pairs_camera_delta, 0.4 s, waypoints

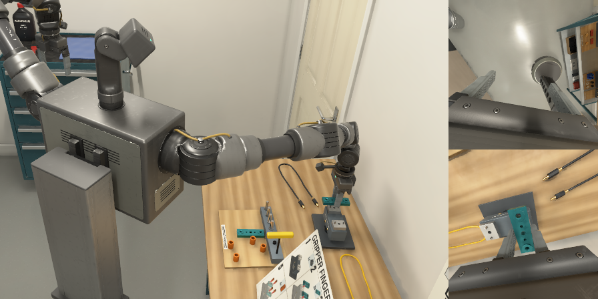R 409 184 1670, -7 82 57, -1 -57 82, 31. L -623 -304 1690, -6 82 57, 87 32 -37, 110. Base. Camera 1201, 6 -82 -57

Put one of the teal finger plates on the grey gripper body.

R: position x=-1 y=+9 z=+5 grip=-31 | L: position x=+0 y=+0 z=+0 | base forward=+0 left=+0 turn_left=+0.0
